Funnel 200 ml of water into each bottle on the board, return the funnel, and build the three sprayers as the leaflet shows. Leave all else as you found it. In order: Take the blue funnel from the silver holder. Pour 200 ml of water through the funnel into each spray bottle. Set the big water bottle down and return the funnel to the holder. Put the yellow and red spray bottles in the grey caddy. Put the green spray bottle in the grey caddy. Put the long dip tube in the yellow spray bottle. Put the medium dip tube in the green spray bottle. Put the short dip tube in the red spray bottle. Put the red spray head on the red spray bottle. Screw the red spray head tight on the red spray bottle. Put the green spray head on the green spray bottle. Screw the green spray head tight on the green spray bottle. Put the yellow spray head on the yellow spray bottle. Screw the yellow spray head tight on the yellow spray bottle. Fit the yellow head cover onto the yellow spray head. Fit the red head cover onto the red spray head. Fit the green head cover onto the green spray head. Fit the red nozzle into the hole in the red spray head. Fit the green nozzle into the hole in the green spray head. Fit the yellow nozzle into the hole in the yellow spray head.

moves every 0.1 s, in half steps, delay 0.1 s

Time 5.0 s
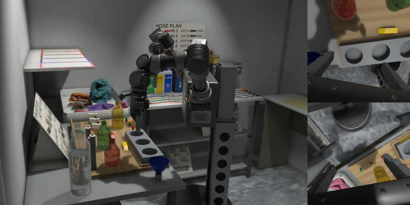C517 R506610694500600500497500400110e509543757 L487631577500600500503500600110e550550569

hold
B500500502
B500500507
B500500514
B500500522
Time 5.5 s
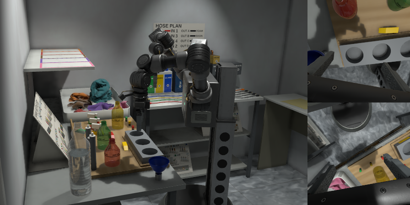C517 R506610693500600500498500400110e509543757 L489631576500600500502500600110e551550569

B500500529
L502500499 B500500535
L502500499 B500500542
B500500548
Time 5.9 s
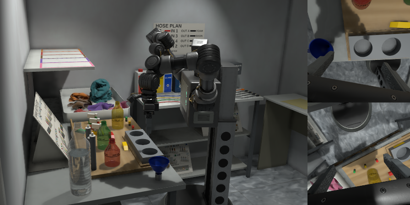C517 R507610686500600500507500400110e505543751 L500631568500600500493500600110e561550567

L502500499 B500500554
R502500499 L502500499 B500500560
B500500565
L502498499 B500500570
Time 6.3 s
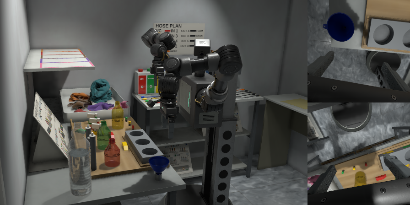C517 R510610674500600500523500403110e498543738 L523631556500600500477500597110e582550565

B500500573
B500500577
B500500580
B500500583
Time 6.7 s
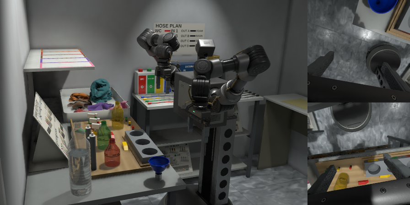C517 R517610658500600500544500410110e492543718 L556631546500600500456500590110e611550567

R502498499 L503500501 B500500585
B500500586
R500500500 B500500588
B500500588
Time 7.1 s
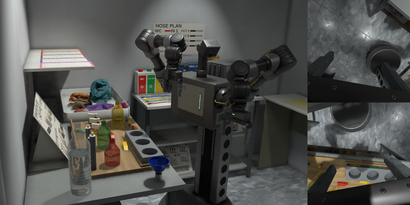C517 R530610642500600500565500424110e490543695 L595631544500600500435500576110e643550578

B500500586
B500500586
B500500584
B500500581
